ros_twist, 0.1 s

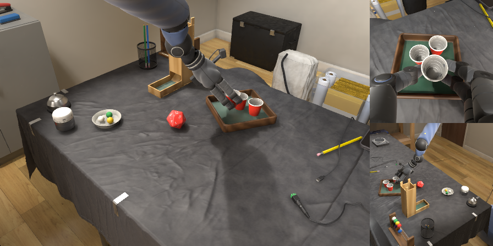R 1004 -528 81, 55 -34 -76, -53 -85 0, 33, tips 0 -25 176, 15 33 178, -15 29 178. Camera 276 -1026 623, 58 56 -60, 69 -72 -1

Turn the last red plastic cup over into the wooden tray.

twist: {linear: {x: 0.006, y: 0.009, z: -0.005}, angular: {x: -0.07, y: -0.05, z: 0.08}}
gripper: {position: 0.019}
thumb: {thumb_x: 0.000, thumb_y: 0.000, thumb_z: 0.000}
index: {index_x: 0.000, index_y: 0.000, index_z: 0.000}
middle: {middle_x: 0.000, middle_y: 0.000, middle_z: 0.000}
